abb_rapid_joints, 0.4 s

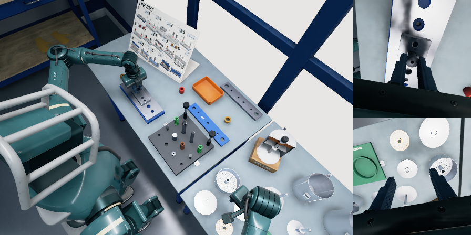R joints 114 75 -94 103 -79 107 -150, 401 -398 1056, 0 0 -100, 0 100 0, 62. L joints 94 68 -94 112 91 -89 -47, 415 318 929, 0 0 -100, 100 -1 0, 20. Torso joints 356. Base. Camera 191 -316 1808, 29 38 -88, 80 -60 1
T_ROB_R: MoveAbsJ [114.0,74.7,-93.8,103.0,-79.3,107.2,-150.3], vmax, fine, tool0;
T_ROB_R: g_MoveTo 61.5;
T_ROB_L: MoveAbsJ [94.1,68.2,-93.7,111.6,91.4,-89.5,-47.1], vmax, fine, tool0;
T_ROB_L: g_MoveTo 19.7;
Set_torso [355.7];
Set_base [0.0,0.0,0.0];

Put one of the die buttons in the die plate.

T_ROB_L: MoveAbsJ [93.0,68.2,-94.1,111.6,90.6,-88.4,-47.1], vmax, fine, tool0;
T_ROB_L: g_MoveTo 0.0;
Set_base [-0.2,0.2,0.0];
